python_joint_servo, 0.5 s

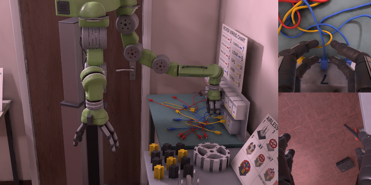R joints 63 5 78 36 106 164 39, 297 -618 265, 0 0 -100, 100 7 0, 126, tips 18 -74 147, 18 74 147, -18 74 147, -18 -74 147. L joints 11 13 43 35 35 -110 -40, 582 293 54, 2 1 -100, -44 90 0, 21, tips 18 18 146, 18 -19 147, -18 -19 147, -18 18 147. Torso joints 815. Base. Camera 847 -1629 918, -33 87 -37, 93 36 1
right.servo_j([1.099, 0.079, 1.357, 0.622, 1.850, 2.858, 0.680])
right.gripper.move(0.126)
right.move_thumb(0.018, -0.074, 0.147)
right.move_index(0.018, 0.074, 0.147)
right.move_middle(-0.018, 0.074, 0.147)
right.move_ring(-0.018, -0.074, 0.147)
left.servo_j([0.189, 0.226, 0.756, 0.618, 0.615, -1.916, -0.691])
left.gripper.move(0.021)
left.move_thumb(0.018, 0.018, 0.146)
left.move_index(0.018, -0.019, 0.147)
left.move_middle(-0.018, -0.019, 0.147)
left.move_ring(-0.018, 0.018, 0.147)
torso.move(0.815)
base.move(0.000, 0.000, 0.000)

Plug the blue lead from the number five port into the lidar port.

right.servo_j([1.100, 0.075, 1.336, 0.646, 1.860, 2.848, 0.688])
left.servo_j([0.177, 0.063, 0.898, 0.766, 0.718, -2.108, -0.563])
left.gripper.move(0.020)
torso.move(0.820)
